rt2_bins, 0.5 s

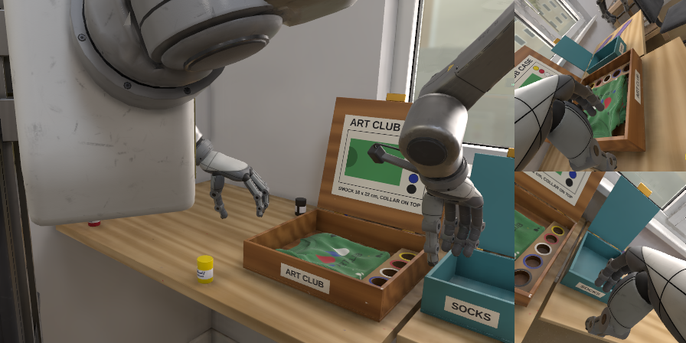R 542 -70 177, 0 0 -100, 95 30 0, 49, tips 13 18 134, 25 84 135, 7 83 135, -11 84 131. L 347 321 137, 25 -1 -97, -81 55 -21, 70, tips 12 -7 134, 25 -93 136, 6 -94 136, -11 -94 131. Base. Camera -4 -558 471, 39 89 -25, 92 -40 2

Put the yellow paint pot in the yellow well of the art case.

0 128 128 128 128 128 128 134 128 128 128 128 128 128 128 128 128 128 128 128 94 117 118 129 124 94 114 128 126 128 128 130 128 128 129 128 128 132 128 128 128 128
